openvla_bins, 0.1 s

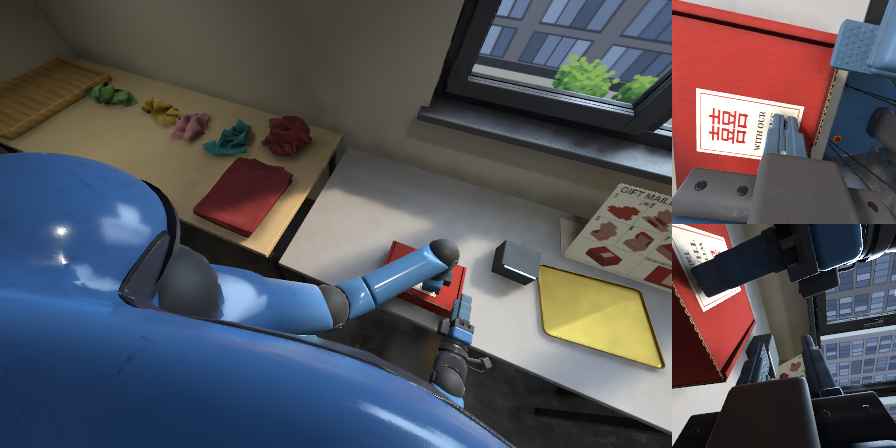R 365 226 738, 42 -75 51, 2 -56 -83, 40. L 301 203 820, 14 58 80, -42 77 -48, 3. Base. Camera 1656, 0 -53 -85

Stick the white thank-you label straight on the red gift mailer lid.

128 128 128 128 128 128 107 128 127 126 128 128 128 18 128 128 128
